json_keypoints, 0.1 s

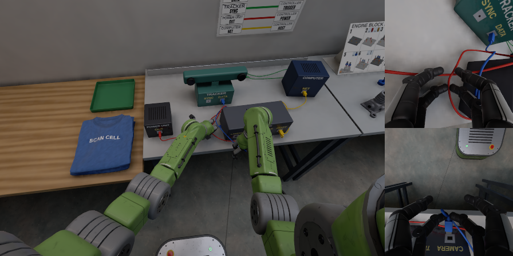R 474 -281 913, 0 -2 -100, -7 100 -2, 59, tips 18 -38 147, 18 38 147, -18 8 142, -18 -9 144. L 638 -151 880, 52 -38 -77, 28 -77 57, 20, tips 18 18 146, 18 -18 146, -18 -8 144, -18 9 144. Base. Head -6 55. Camera 105 -9 1674, 57 -6 -82, -11 -99 0
{"right": {"points": [475.0, -278.0, 1032.5, 477.2, -320.4, 913.5, 471.7, -241.3, 911.6], "thumb": [18.3, -37.8, 146.8], "index": [18.4, 37.5, 146.9], "middle": [-18.4, 7.9, 142.4], "ring": [-18.4, -9.4, 144.3]}, "left": {"points": [575.8, -105.6, 971.8, 643.1, -166.8, 891.1, 632.2, -135.9, 868.4], "thumb": [18.4, 18.2, 146.0], "index": [18.4, -17.7, 146.1], "middle": [-18.4, -8.2, 143.6], "ring": [-18.4, 8.6, 143.6]}, "base": [0.0, 0.0, 0.000], "head": [-0.106, 0.958]}

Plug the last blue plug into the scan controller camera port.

{"right": {"points": [493.9, -272.1, 1020.3, 497.3, -320.0, 903.3, 490.5, -240.5, 897.9], "thumb": [18.3, -38.2, 147.0], "index": [18.4, 37.8, 147.0], "middle": [-18.4, -5.6, 136.4], "ring": [-18.4, 6.9, 135.7]}, "left": {"points": [576.2, -105.7, 971.6, 643.4, -166.8, 890.7, 632.4, -136.0, 868.1], "thumb": [18.4, 18.3, 146.1], "index": [18.4, -18.0, 146.1], "middle": [-18.4, 6.5, 136.0], "ring": [-18.4, -6.2, 136.1]}, "base": [-0.1, 0.0, 0.000], "head": [-0.106, 0.957]}
